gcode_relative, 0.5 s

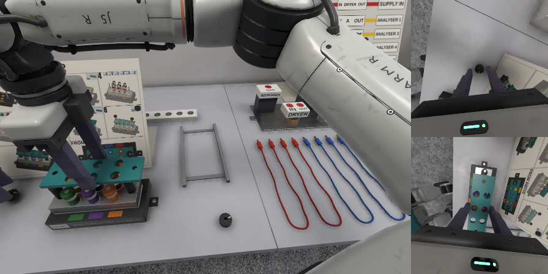R 452 66 147, 0 -1 -100, 94 -35 0, 59. L 587 304 40, 0 0 -100, 98 18 0, 44. Base. Head -25 43. Camera 146 -35 448, 67 -31 -68, -42 -91 0

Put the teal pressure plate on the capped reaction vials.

T1 G91 G1 X4.4 Y10.4 Z-2.2 A-0.2 B0.1 C0.2 S48.8
T2 G91 G1 X0.1 Y0.0 Z-11.5
